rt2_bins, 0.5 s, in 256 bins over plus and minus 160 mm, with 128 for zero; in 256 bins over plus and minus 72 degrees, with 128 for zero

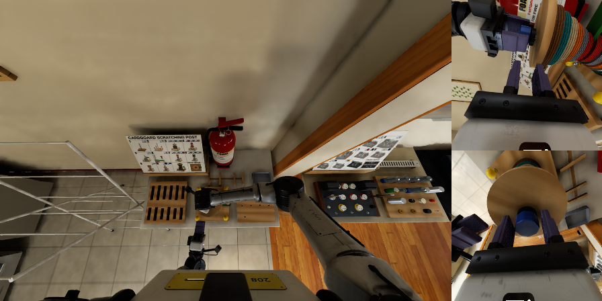R 248 89 265, 0 0 -100, 94 -35 0, 50. L 146 124 250, 100 -9 0, 0 -1 -100, 24. Base. Head 0 69. Camera 216 0 1073, 36 0 -93, 0 -100 0

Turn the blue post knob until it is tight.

0 128 128 128 128 128 229 119 128 128 128 128 128 128 189 128 128 128 128 128
